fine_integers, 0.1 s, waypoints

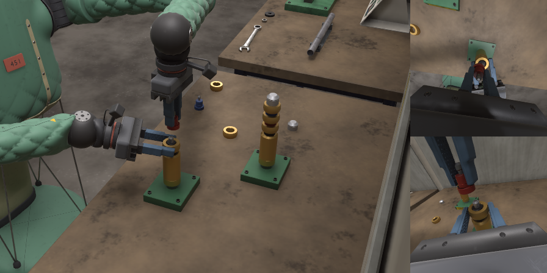R 808 -194 144, 86 47 -19, 48 -88 0, 42. L 810 -183 216, -1 0 -100, 7 -100 0, 21. Camera 1403 -1093 914, -40 72 -57, 87 50 2
80832,-19426,14388,-21397,-5375,-17633,4196,81047,-18277,21577,-31357,-1155,95,2114

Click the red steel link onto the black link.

80839,-19411,14391,-21469,-5372,-17652,3216,81005,-19241,21633,-31425,-1007,13,0
